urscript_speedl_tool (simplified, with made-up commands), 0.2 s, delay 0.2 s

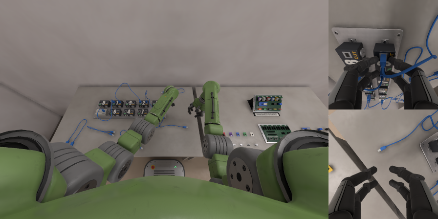R 218 708 373, -15 99 -7, -84 -9 54, 26, tips 18 -21 146, 18 21 146, -18 21 146, -18 -21 146. L -53 778 435, -38 92 2, 0 3 -100, 21, tips 18 19 146, 18 -18 146, -18 -16 146, -18 16 146. Base. Head 0 60. Camera 847, 0 87 49, 100 0 0

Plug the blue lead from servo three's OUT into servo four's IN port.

right: speedl(in_tool([0.000, 0.000, 0.000, 0.00, 0.00, 0.00]), a=5)
right: rq_move(201)
right: set_thumb([0.000, 0.000, 0.000])
right: set_index([0.000, 0.000, 0.000])
right: set_middle([0.000, 0.000, 0.000])
right: set_ring([0.000, 0.000, 0.000])
left: speedl(in_tool([-0.014, 0.010, -0.029, 0.00, 0.00, 0.00]), a=5)
left: rq_move(191)
left: set_thumb([0.000, 0.012, -0.001])
left: set_index([0.000, -0.018, 0.003])
left: set_middle([0.000, -0.027, -0.002])
left: set_ring([0.000, 0.022, -0.002])
set_base([0.000, 0.000, 0.00])
set_head([0.00, 0.00])
